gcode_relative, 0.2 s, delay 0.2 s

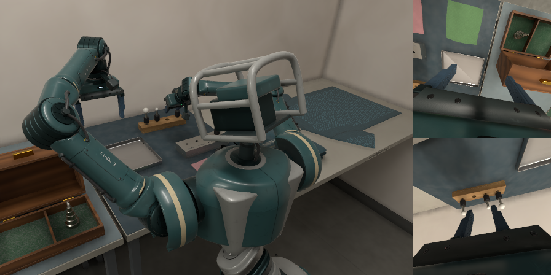R 611 -90 146, 70 0 -71, 0 100 0, 40. L 413 247 273, 0 0 -100, 0 100 0, 110. Base. Camera -458 453 718, 71 -48 -51, -54 -84 5

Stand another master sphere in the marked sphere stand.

T1 G91 G1 X27.1 Y22.2 Z-18.4
